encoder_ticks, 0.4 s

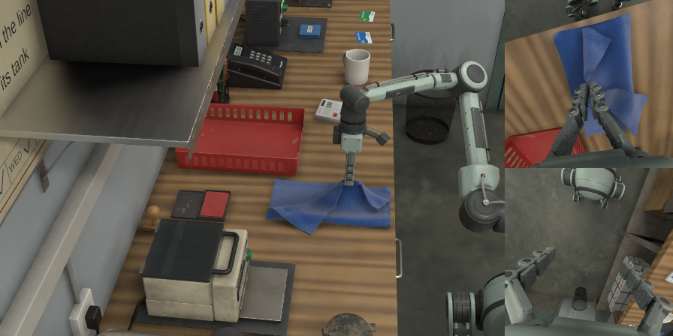R joints 148 4 -115 61 148 -105 52, 481 29 242, 0 0 -100, 0 100 0, 116. L joints 121 3 66 114 -127 -95 -36, 192 535 76, 0 0 -100, -100 1 0, 4. Torso joints 174. Camera -1293 550 1256, 78 13 -61, 14 -99 -3
3727,2092,744,2744,3733,855,2640,116,3422,2082,2798,3345,604,962,1636,4,174

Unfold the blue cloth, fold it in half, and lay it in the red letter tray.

3727,2092,744,2744,3733,855,2640,116,3406,2075,2815,3355,623,968,1643,6,174
